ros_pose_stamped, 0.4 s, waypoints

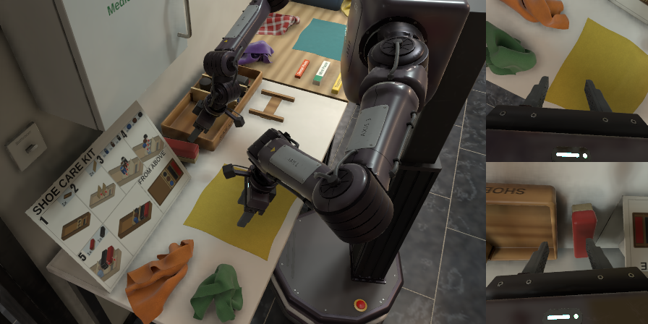R 537 -50 858, 49 -9 -87, 17 99 0, 60. L 353 265 894, 34 4 -94, 10 -99 0, 59. Base. Camera 280 893 1781, 8 -67 -74, -99 -12 0
right_pose: {position: {x: 0.5368, y: -0.0500, z: 0.8581}, orientation: {x: 0.083, y: 0.963, z: -0.023, w: 0.257}}
right_gripper: {position: 0.0603}
left_pose: {position: {x: 0.3530, y: 0.2647, z: 0.8937}, orientation: {x: -0.983, y: -0.049, z: -0.175, w: 0.010}}
left_gripper: {position: 0.0591}
base: {forward: 0.0000, left: 0.0000, turn_left: 0.000}

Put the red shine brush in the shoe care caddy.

right_pose: {position: {x: 0.5490, y: -0.0192, z: 0.8520}, orientation: {x: 0.082, y: 0.962, z: -0.022, w: 0.259}}
left_pose: {position: {x: 0.3529, y: 0.2646, z: 0.8936}, orientation: {x: -0.983, y: -0.049, z: -0.175, w: 0.010}}
